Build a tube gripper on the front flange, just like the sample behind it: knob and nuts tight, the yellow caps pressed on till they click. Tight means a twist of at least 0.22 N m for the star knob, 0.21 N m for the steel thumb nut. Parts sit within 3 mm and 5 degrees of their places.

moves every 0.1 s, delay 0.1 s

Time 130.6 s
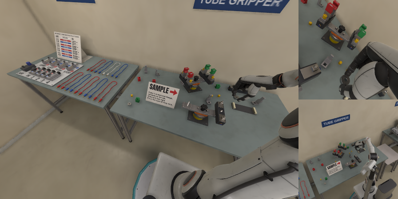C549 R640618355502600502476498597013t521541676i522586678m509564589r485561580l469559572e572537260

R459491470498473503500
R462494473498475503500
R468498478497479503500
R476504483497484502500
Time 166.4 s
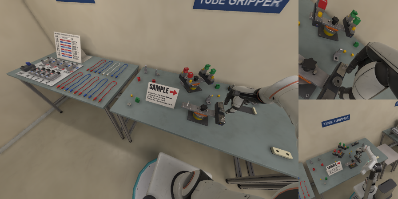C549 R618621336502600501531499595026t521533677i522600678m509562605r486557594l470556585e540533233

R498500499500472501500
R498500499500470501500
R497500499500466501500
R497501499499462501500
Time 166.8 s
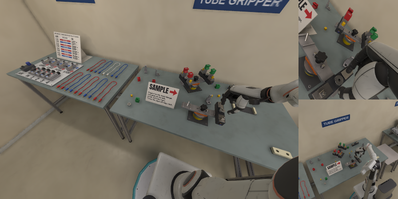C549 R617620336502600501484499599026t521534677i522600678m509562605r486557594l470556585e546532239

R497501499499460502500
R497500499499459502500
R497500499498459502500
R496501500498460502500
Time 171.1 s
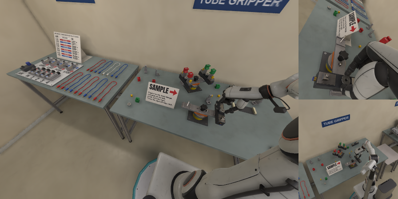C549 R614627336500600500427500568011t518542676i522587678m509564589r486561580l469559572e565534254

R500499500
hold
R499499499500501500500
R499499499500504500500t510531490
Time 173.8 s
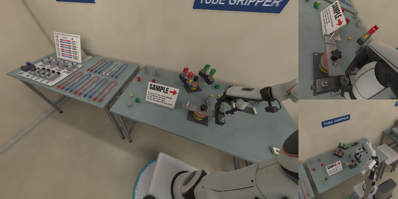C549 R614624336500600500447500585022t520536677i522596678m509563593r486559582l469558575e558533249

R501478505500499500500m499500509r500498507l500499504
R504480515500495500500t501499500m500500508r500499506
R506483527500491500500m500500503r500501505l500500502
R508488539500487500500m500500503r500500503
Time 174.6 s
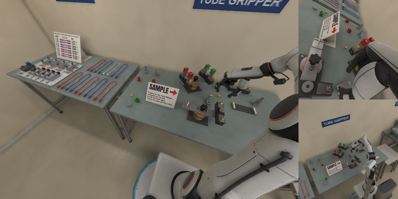C549 R619612362499600500425500566030t521531677i521602678m509562605r486557594l470556583e574540267

R507509542501487500500l500499502
R506513535501489500500
R505516527501491499500
R504518517501494499500
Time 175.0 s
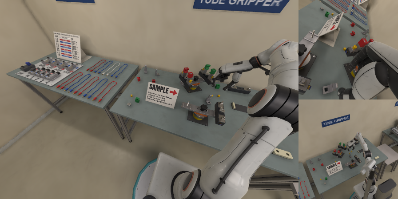C550 R622617379499600499414500551030t521531677i521602678m509562605r486557594l469555585e586554286

R502518508501497500500
R501514502
R500509500
R500504499
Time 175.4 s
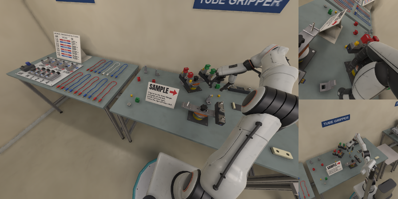C550 R623624383499600499412500547030t521531677i521602678m509562605r486557594l469555585e589561292

hold
hold
hold
hold
R500500499500504500500t500499500i500501500
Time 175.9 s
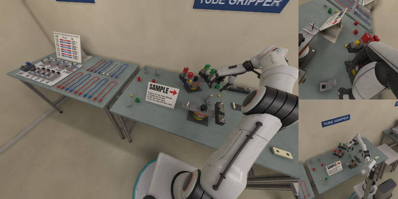C550 R623625383500600500412500547030t521531677i521602678m509562605r486557594l469555585e589561291

R499500499500508500500
R498500498501513500500
R498501498501518500500
R498501497501524500500
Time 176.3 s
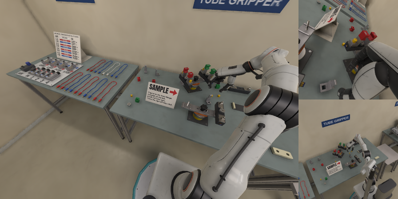C550 R623626383499600499416500554031t521530677i521603678m509562605r486557594l469555585e587557288

R497502497501529499500
R497501498501534499500
R497501498501537499500
R497501498501536499500
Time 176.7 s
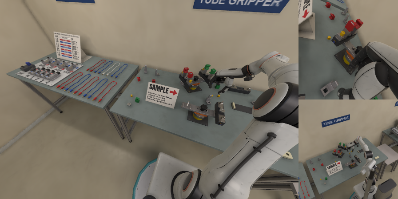C550 R622627382499600499443500582031t521530677i521603678m509562605r486557594l469555585e579546278

R497501497501533498500
R497501498501530498500
R497501498501528498500
R498501498501525498500
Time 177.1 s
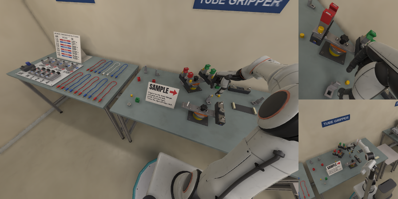C549 R622628381499600499499501600031t521530677i521603678m509562605r486557594l469555585e568538268

R498501498501522498500
R498501499501520499500
R498501499500519499500
R499501499499518499500
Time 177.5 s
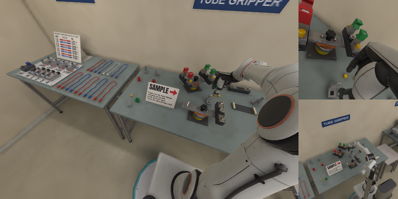C549 R621629381499600501535500594031t521530677i521603678m509562605r486557594l469555585e562536264

R498502499500517499500
R498502498500518499500
R498501498499519499500
R498500498499522499500
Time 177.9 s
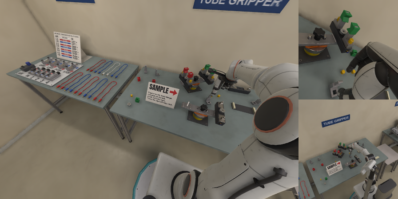C549 R620630380499600501556500583031t521530677i521603678m509562605r486557594l469555585e560535263

R498500498499524498500
R499501498499526498500
R499502499499527499500
R499502499499526499500
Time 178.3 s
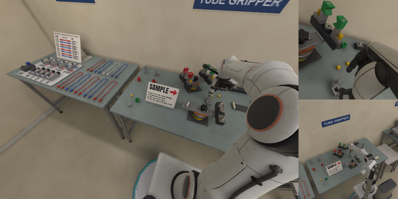C549 R619631380500600501581500559031t521530677i521603678m509562605r486557594l469555585e558536266

R499502499499524499500
R499501499499521499500
R499501500499517500500
R499501499499511500500
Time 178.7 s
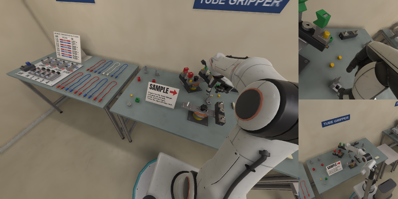C550 R619632379500600501598499520031t521530677i521603678m509562605r486557594l469555585e558538273

R500500499499506500500
R500500499499503500500
hold
hold
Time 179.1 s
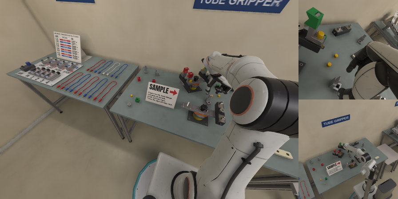C550 R619633379500600500600500508031t521530677i521603678m509562605r486557594l469555585e559540277

hold
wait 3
R501498498
hold
R500499498
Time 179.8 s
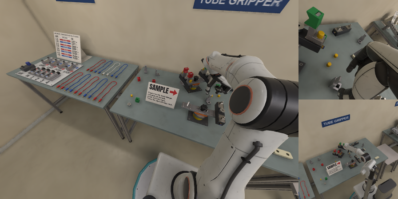C550 R619633379500600500600500508031t521530677i521603678m509562605r486557594l469555585e559540277

hold
hold
R501503501
R503508502
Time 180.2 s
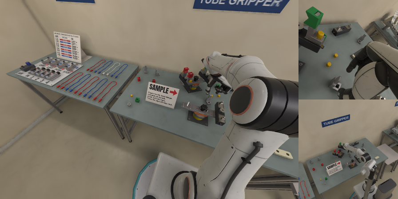C550 R619633379500600500600500508031t521530677i521603678m509562605r486557594l469555585e559540277

R504514502501499500500
R504518501
R502522500
R501524499
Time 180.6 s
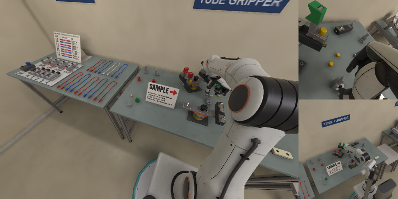C550 R620639380500600500600500509031t521530677i521603678m509562605r486557594l469555585e560541279

R501521499
R501515499
R500511499
R500507499
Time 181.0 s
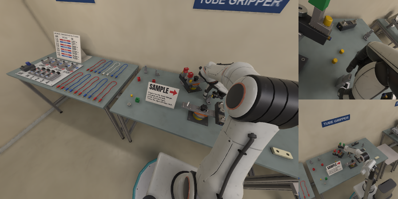C550 R621647381500600500600500509031t521530677i521603678m509562605r486557594l469555585e561543282

R500503499
hold
hold
hold
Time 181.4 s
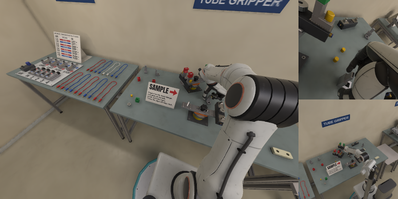C550 R621650381500600500600500509031t521530677i521603678m509562605r486557594l469555585e561543283

R500499500t500506500i500495500
R501499501
Rt500505500i500495500
Rt500504500i499495500
Rt500504500i499495500
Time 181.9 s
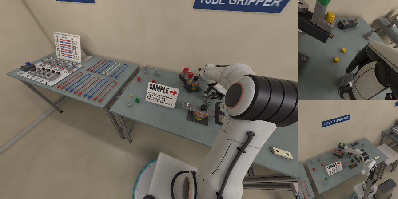C550 R621650381500600500600500509023t521536677i522599678m509562605r486557594l469555585e561544283

Rt500504500i500494500
Rt500504500i500494500
Rt500504500i500494500
Rt500505500i500494500
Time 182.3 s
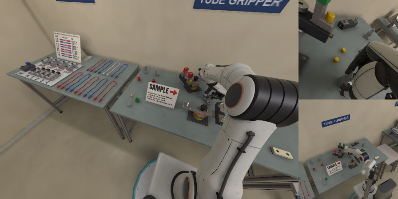C550 R621650381500600500600500509015t521541677i521592678m509562605r486557594l469555585e561544283

Rt500500499i500496500
Rt500506498i501493498m500500499r500500499l501501499
Rt501513497i502487496m500500495r500500496l501501496
Rt502519495i503483494
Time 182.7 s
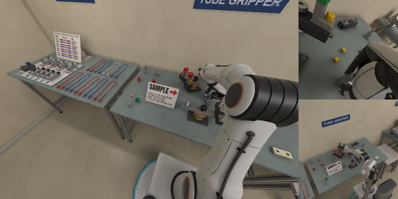C550 R621650381500600500600500509012t521541676i522588678m509562605r486557593l470556584e561544283

Rm500500495r500500496l501501496
R500498499t502519495i503483495m500500496r500500496l501501496
R500494499m500500496r500500496
R500488499500499500500m500500496r499501496l500501497
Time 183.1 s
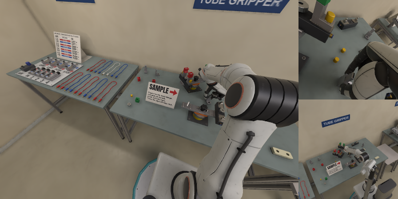C550 R621650381500600500600500509011t522543676i522588678m509562598r486557587l470557578e561544283

R500480498500497500500m500500496r499501496l500501497
R501474496500495500500i502482494m500500496r500501496l500501497
R500467492500488500500m500500496r500501496l500501497
R498464489501480500500m500501496l500501497
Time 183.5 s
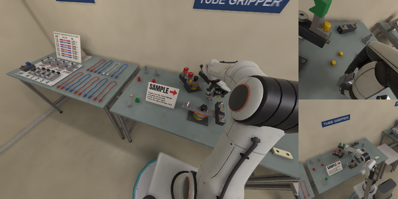C550 R621643380501600500599499513011t522543676i522589678m509562594r486558583l470558575e560541279

R498465486501474500500r499502498
R499468485500470500500
R499474485500471501500
R499479486501474501500t502518495m500501499r500502499
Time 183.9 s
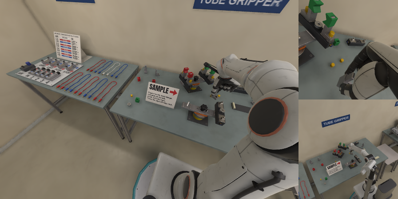C549 R621628375501600500587499549012t522543676i522588678m509563590r486560580l469559572e557535263

R499483488501477501500
R500485490501480501500
R500488491501481501500
R499489490501481501500
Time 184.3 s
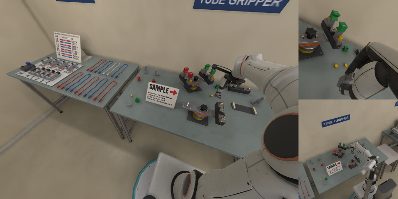C549 R620620370500600501561499579012t522543676i522588678m509564589r486561579l469559572e555533253

R499490490501482501500
R500490491501481501500
R500491490500480501500
R499491490500480502500
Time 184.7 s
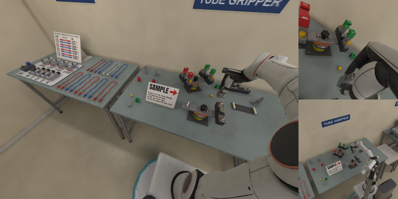C549 R620616366500600502535498594012t522543676i522588678m509564589r486561579l469559572e554532250

R499491490500478502500
R499491490500476502500
R498491488500474502500
R498491486500472502500
